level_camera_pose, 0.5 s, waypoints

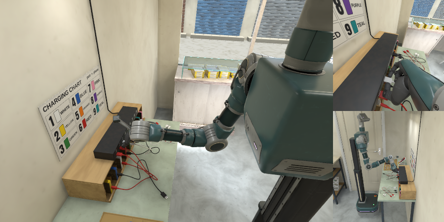R -177 604 652, -51 86 4, 17 6 98, 7, tips 17 31 106, 18 62 108, 7 45 62, -10 43 56, -22 42 51. Base. Camera 731, 2 54 84, 100 -3 0
R456651413449586504517506598007t500500500i500500500m500500500r500500500l500500500 B500500500

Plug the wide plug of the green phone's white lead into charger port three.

R460652412450586504517505598012t499497500i500502499m500499504r500499503l500499502
